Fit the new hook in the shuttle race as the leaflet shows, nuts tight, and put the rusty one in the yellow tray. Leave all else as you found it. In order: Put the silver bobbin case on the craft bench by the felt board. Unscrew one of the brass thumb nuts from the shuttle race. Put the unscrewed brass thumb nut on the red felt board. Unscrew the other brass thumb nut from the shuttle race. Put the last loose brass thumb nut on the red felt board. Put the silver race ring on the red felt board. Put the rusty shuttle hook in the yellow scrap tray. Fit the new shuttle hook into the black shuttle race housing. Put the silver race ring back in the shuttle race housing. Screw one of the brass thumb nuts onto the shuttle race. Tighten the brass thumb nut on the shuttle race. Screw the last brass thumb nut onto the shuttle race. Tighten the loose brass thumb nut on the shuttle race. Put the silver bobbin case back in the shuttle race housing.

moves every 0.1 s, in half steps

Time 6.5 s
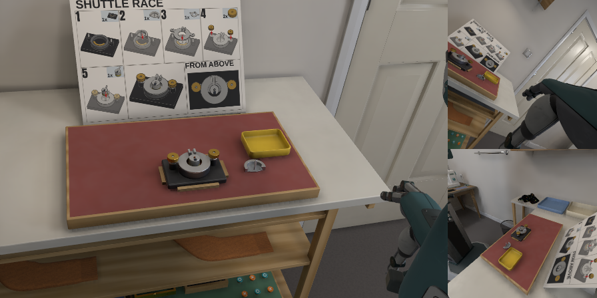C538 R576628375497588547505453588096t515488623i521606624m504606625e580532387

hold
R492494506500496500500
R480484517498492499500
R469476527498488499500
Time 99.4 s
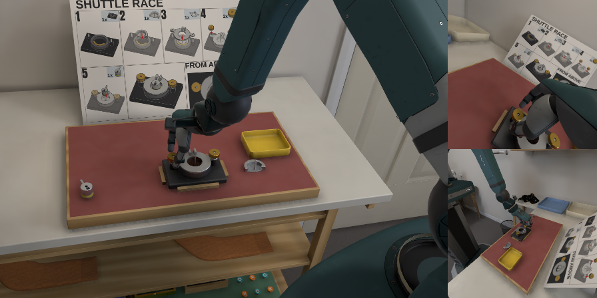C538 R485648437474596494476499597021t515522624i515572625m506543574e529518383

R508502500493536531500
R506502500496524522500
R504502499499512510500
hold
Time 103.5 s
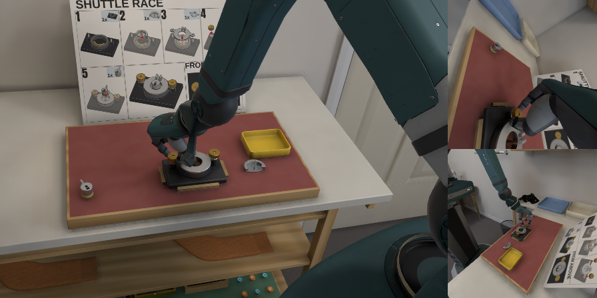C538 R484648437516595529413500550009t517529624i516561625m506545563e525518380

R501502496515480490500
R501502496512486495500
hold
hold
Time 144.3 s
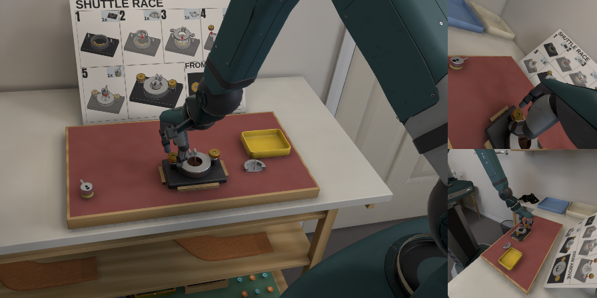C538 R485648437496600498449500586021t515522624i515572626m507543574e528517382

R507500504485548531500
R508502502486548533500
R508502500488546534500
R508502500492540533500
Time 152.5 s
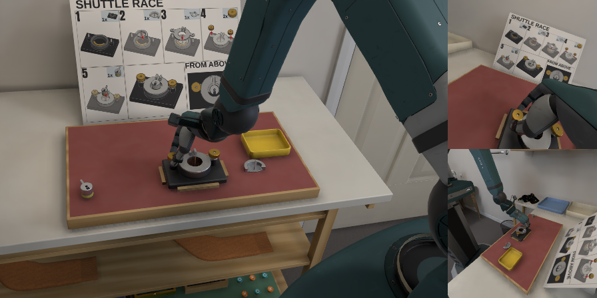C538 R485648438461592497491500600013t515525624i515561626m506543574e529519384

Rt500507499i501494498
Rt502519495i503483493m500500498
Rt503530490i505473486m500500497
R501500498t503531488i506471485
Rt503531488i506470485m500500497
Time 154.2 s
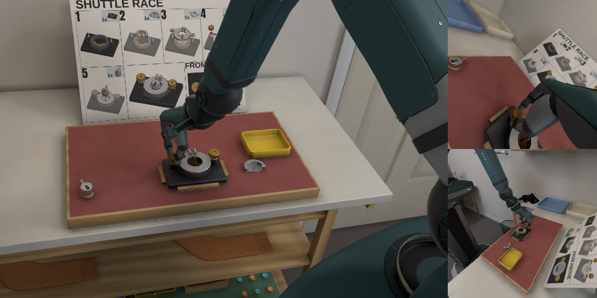C538 R485648437499600500444500583009t516528624i516559625m506545564e528518382

R497500495513470485500
R499500496513470483500
R499500496515470486500
R499500496515470486500
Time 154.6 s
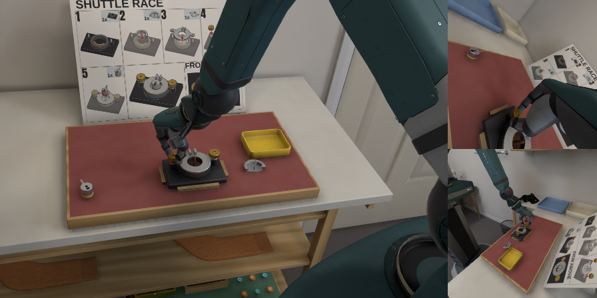C538 R484648437509599509430500571009t517528624i516559625m506545564e527517381

R499500496517470486500
R499502496518470487500
R502502494520472487500t500530488m500500499
R502502494520472487500
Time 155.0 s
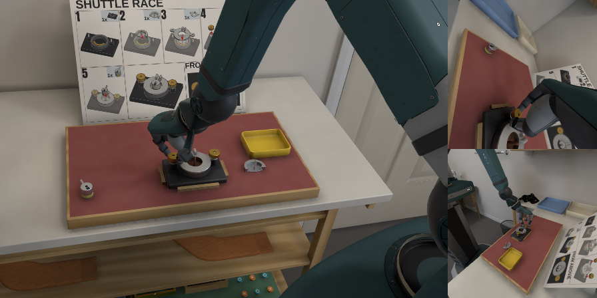C538 R484648437515595526415499553009t517528624i516560625m506545563e526518380

R502502494518476489500
R501502496515480492500
R503502497510488495500
R502500499
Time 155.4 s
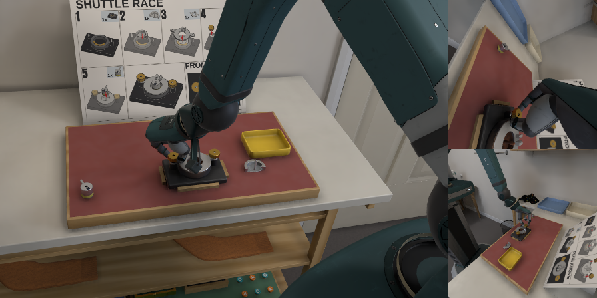C538 R484648437517591538408500540009t516528624i516560625m506545563e525518380

R502500499500500500500
hold
Rt499523492i504476490
Rt500508498i502492497
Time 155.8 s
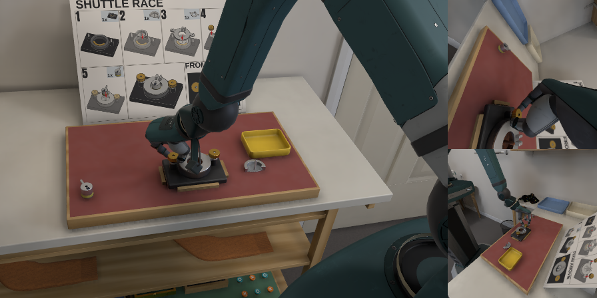C538 R484648437517591538408500540009t516528624i517560625m506545563e525518380

Rt501499500i499501500
Rt502497500i497503500
R502500501t501495500i498504500
Rt500491500i499510499m500499505
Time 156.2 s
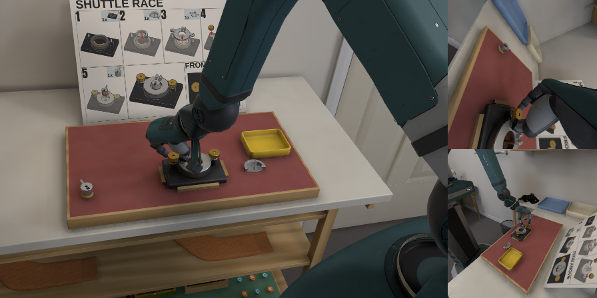C538 R484648436517591538408500540014t516526624i516564626m506545563e525518380

Rt499495500i499511499m500499504
Rt499498501i499507500m500499508
R500500500498502501500i500501500m500499507
R501500502490512505500m500500506
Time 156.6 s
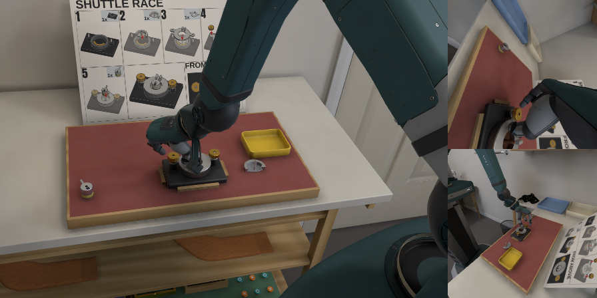C538 R484648436517591538409500541023t515521625i515573625m506543570e525518380

R500498506483524510500m500500502
R500498508475534516500t500501500m500500502
R502498507471542521500
R504498507471548523500
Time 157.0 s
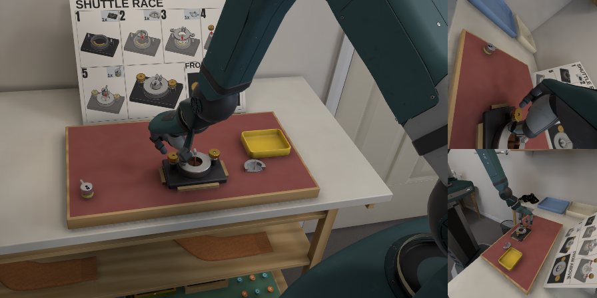C538 R484648437514596522417499556021t515521625i515572625m506543573e526518381

R505498506472548523500
R505498506476548526500
R505498504480548527500
R507500504483548529500
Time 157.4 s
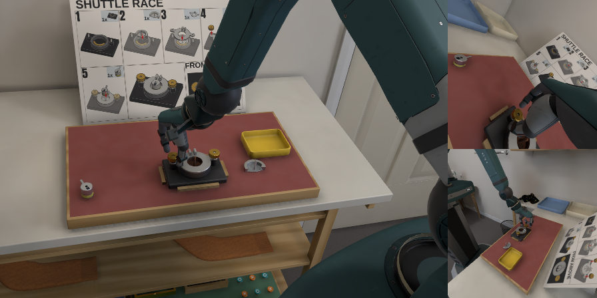C538 R485648437501600501442500581021t515522625i515572625m506543574e528517382

R507500504485548531500
R508502502486548533500
R508502500489546536500
R509502498492540533500
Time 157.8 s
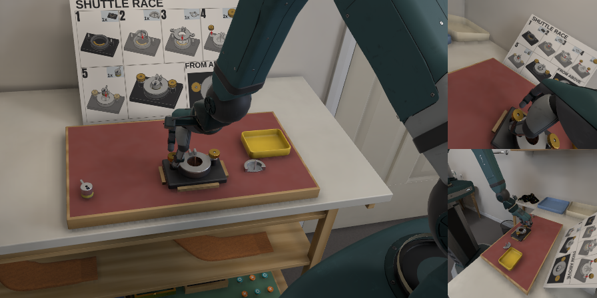C538 R485648437477597494472500596021t515522625i515572625m506543574e529518383

R507502498494532527500
R504502501497518516500
hold
hold
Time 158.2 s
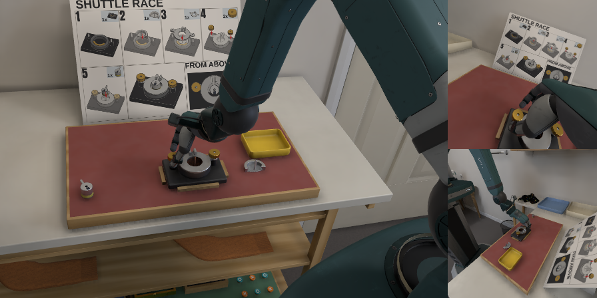C538 R485648437461592497491500600021t515522625i515572625m506543574e529519384

hold
Rt500506499i500496500
hold
Ri500496500
Rt500499500i500496500
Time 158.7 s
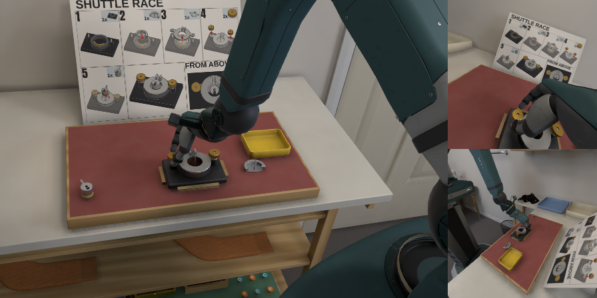C538 R485648437461592497491500600015t515526624i515569625m506543574e529519384

Ri500496500
Ri500496500
Ri500496500
Ri500496500
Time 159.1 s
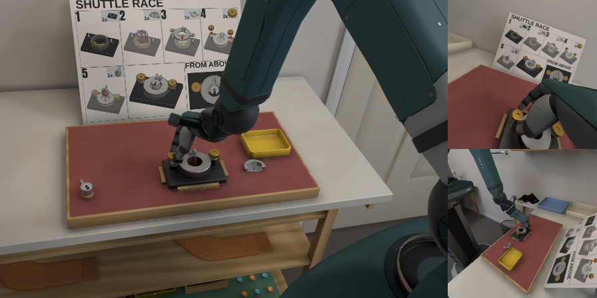C538 R485648438461592497491500600014t515524624i516564625m506543574e529519384

Ri500496500
Ri500495500
Ri500495500
Rt500506499i501495498
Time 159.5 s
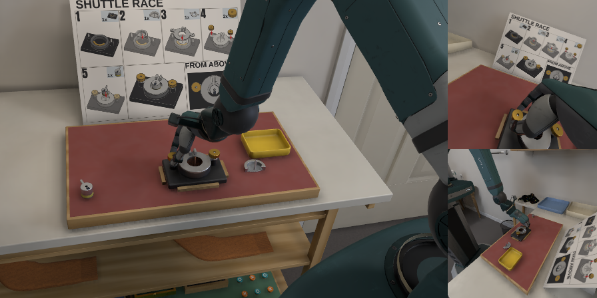C538 R485648438461592497491500600013t515524624i515560626m506543574e529519384

R501500498t501518495i503484493m500500498
Rt502529490i505474487m500500497
R501498498501496498500t503531489i506471486
R498498499501490490500m500500497
R496498501503482484500m500500497
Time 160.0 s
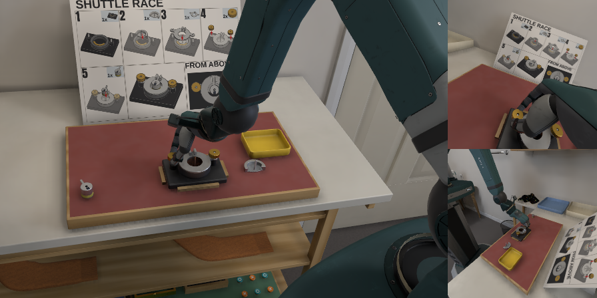C538 R485648437464593496488500599009t515528624i516559625m506543571e529519384

R496496501504476478500i506471486m500500497
R496498499505472476500m500500497
R494498498507470477500
R494498498508470479500m500500497
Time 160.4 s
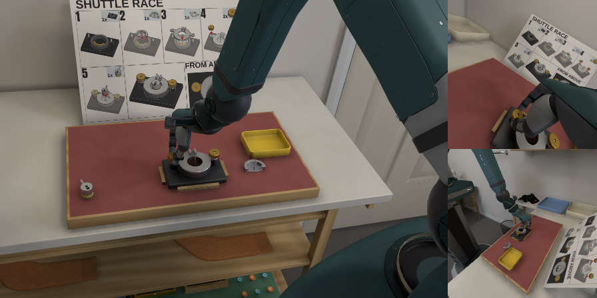C538 R485648438480598494470500595009t516528624i516559625m506543568e529518383

R496498499508470479500
R497498497508472479500m500500497
R497498497509472482500
R497500497509470482500
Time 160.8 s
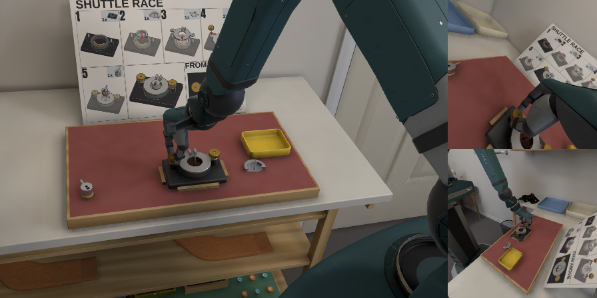C538 R485648437494600497451500587009t516528624i516559625m507544565e528517382

R497500497511470482500m500501498
R497500497511470482500
R497500495513472485500
R499500496515472486500
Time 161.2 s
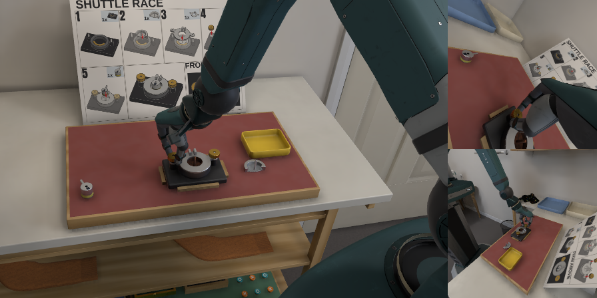C538 R484648437505600504435500576009t516528624i516559625m507544563e527517381

R499500496515470486500
R499500496515470486500
R500502494517470486500
R500502494518470487500
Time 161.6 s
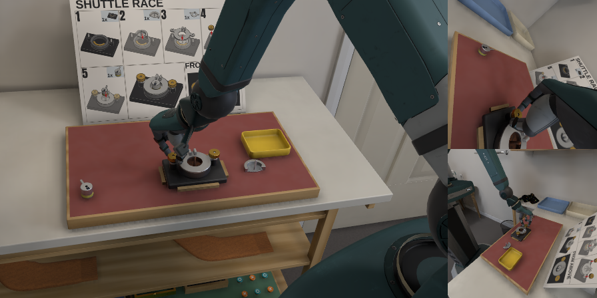C538 R484648437513598517421500561009t517528624i516560625m507545563e526517381

R502502494520470487500
R502502494520474489500
R502502494517478490500
R503502497512486493500
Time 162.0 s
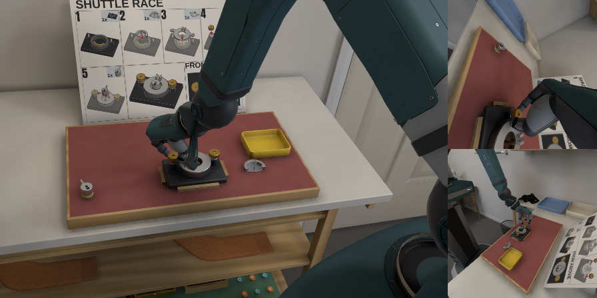C538 R484648437517592535410500543009t517528624i516560625m507545563e525518380

hold
R502500499502498499500t500528489
hold
R502500501500500500500
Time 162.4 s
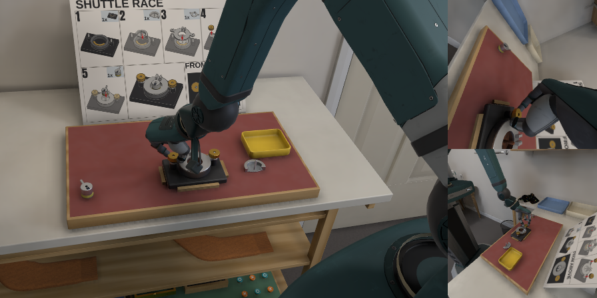C538 R484648437517591538408500540009t517529624i516560625m507545563e525518380

Rt500515495i503484494
Rt501500500i500500501
Rt500498500i500502500
Rt500496500i500504500
Rt499492500i500509499m500500502
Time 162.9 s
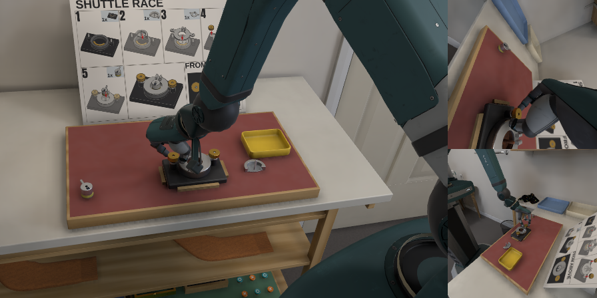C538 R484648437517591538408500540014t517526624i516564626m507545563e525518380

Ri500510499m500497504
Rt498497501i499507500m500499509
Rt499500500m500500508
R500500500495506503500m500501506
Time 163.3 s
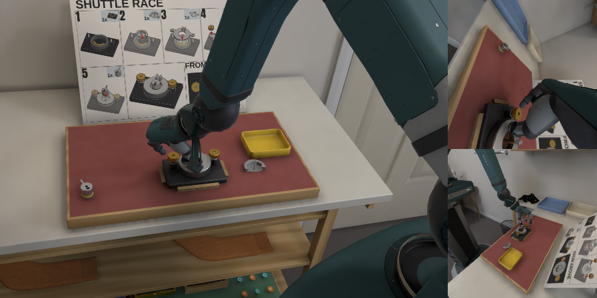C538 R484648437517591538409500540022t516521624i515573625m507543571e525518380

R501498502485518508500i500499500m500501503
R501498504477530514500m500500502
R502498507472540519500
R502498507471546521500
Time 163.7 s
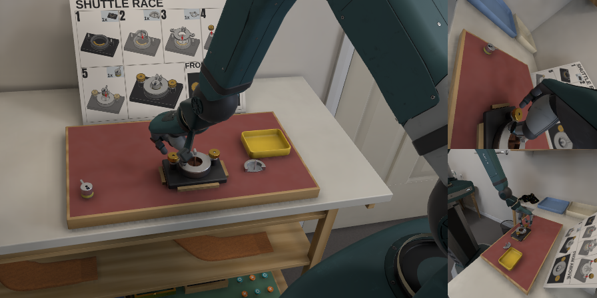C538 R484648437513597519420499560021t516521624i515572625m507543574e526517381

R504498507472548523500
R505500506474548524500
R505500506478548527500
R505498504481548528500
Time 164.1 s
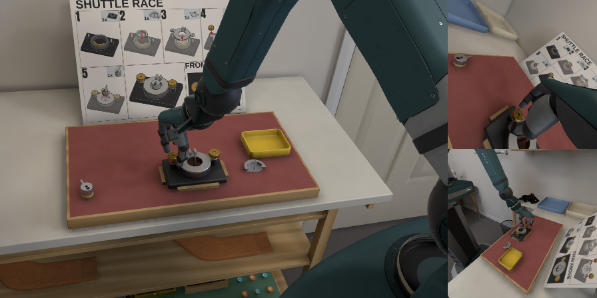C538 R485648437498600499445500584021t516521624i515572625m507543574e528517382

R508500502483548530500
R508500502487548532500
R508502502488548534500
R508502500490544535500
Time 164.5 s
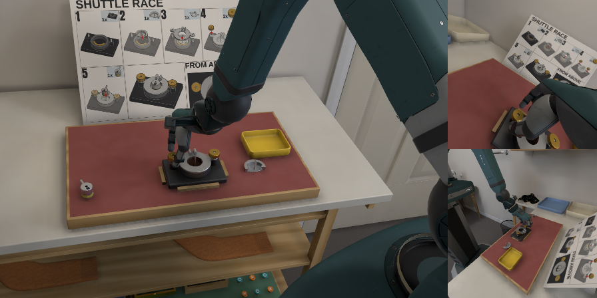C538 R485648437477597494473500596021t516521624i515572625m507543574e529518383

R508502500493536531500
R506502500498524522500
R502502501499512510500
hold
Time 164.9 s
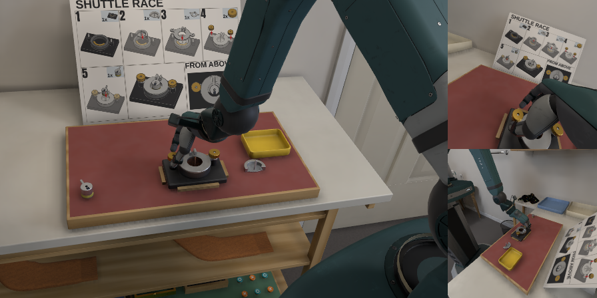C538 R485648437461592497491500600021t516521624i515572625m507543574e529519384

R500498500500500500500
hold
Rt499504500i500495500
hold
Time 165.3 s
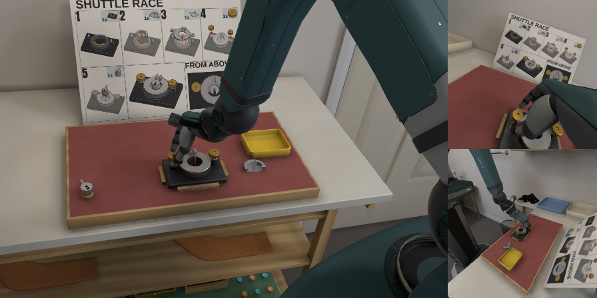C538 R485648437461592497491500600019t515523624i515570626m507543574e529519384

Ri500495500
Rt500503500i500494500
Rt500503500i500494500
Rt500503500i500494500
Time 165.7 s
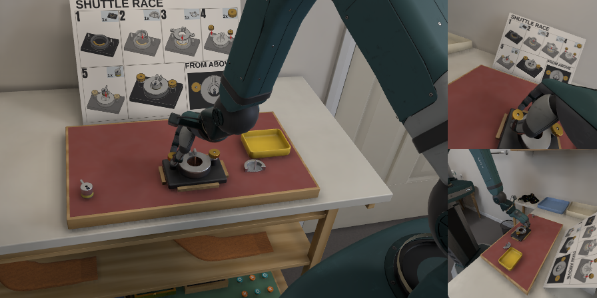C538 R485648437461592497491500600012t515526624i515563626m507543574e529519384

Rt500499500i501494500
Rt501500500i500498499
Rt501512497i502488496m500500499
Rt502525492i504477490m500500497
R500500500t503532488i506470486
Rm500500497
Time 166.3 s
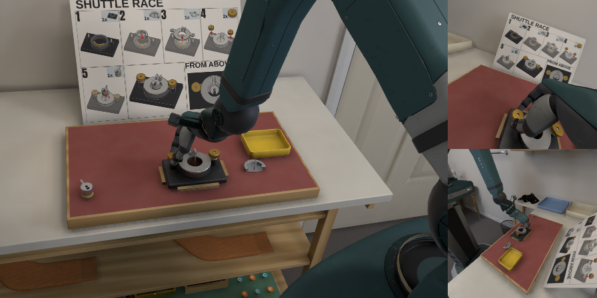C538 R485648437461592497491500600009t515528624i516560625m507544572e529519384

R500500500501496496500t503531488i506470486m500500497
R498500501501490490500i506471486m500500497
R498498501503482484500m500500497
R496498501504476478500
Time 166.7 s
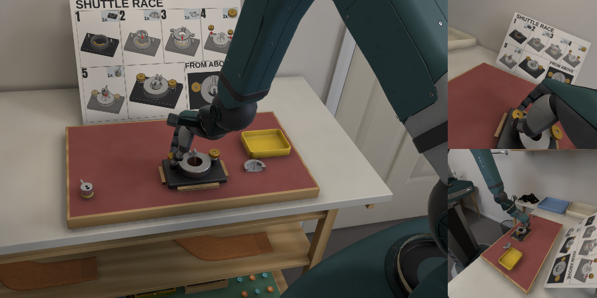C538 R485648438467594495484500599009t515528624i516559625m507544568e529518384

R496500501505472476500m500500497
R496498499507470477500
R496498499506470479500
R496500499508470479500m500500497
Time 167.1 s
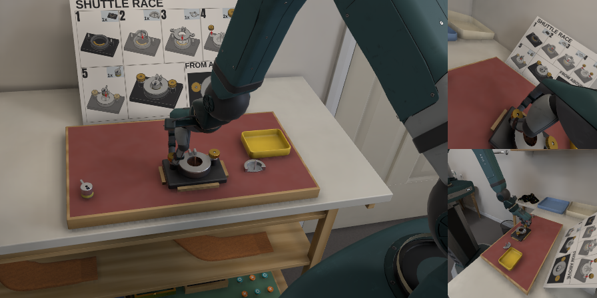C538 R485648438484598494465500594009t516528624i516559625m507544566e529518383

R497500497508470479500
R497500497509470482500
R497500497509472482500m499501499
R497500497511470482500
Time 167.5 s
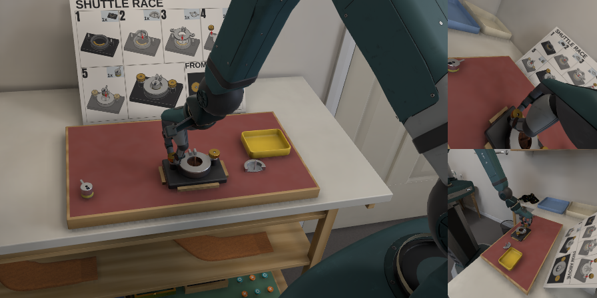C538 R485648437498600499446500584009t516528624i516560625m507544563e528517382

R497500497513470483500
R497500495513470485500
R499500496513472485500
R499502496515470486500
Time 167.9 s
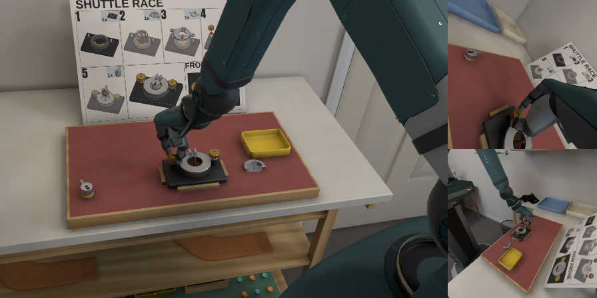C538 R484648437508599509430500571009t517528624i516560625m506545563e527517381

R499502496517470486500
R500502494517470486500
R500502494518470487500
R502502494520470487500
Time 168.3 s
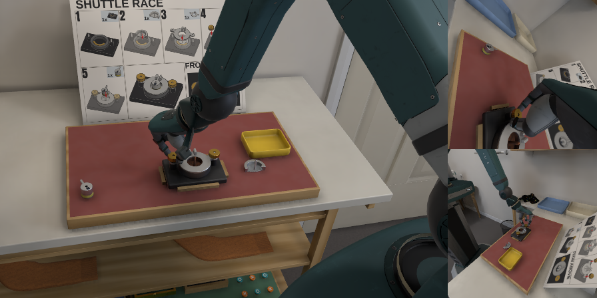C538 R484648437514597521418500557009t517528624i516560625m506545563e526517380

R502502494520472487500
R501502496517478490500
R503502497512486493500
hold
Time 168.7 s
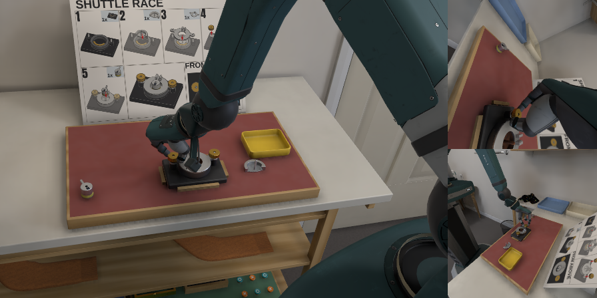C538 R484648437517591537409500541009t517529624i516560625m506545563e525518380

R502502499502498499500
Rt500530488i506470485
hold
Rt500516495i503484494
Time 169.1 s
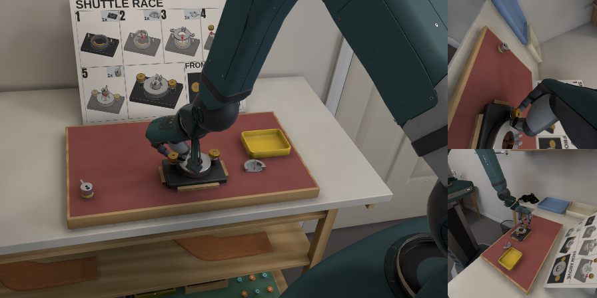C538 R484648437517591538409500540009t517529624i516560625m506545563e525518380

R502500501t501500500i500499500
R502500501500500500500t501498500i500502500
Rt500496500i499503500
Rt499492500i499510499m500500502
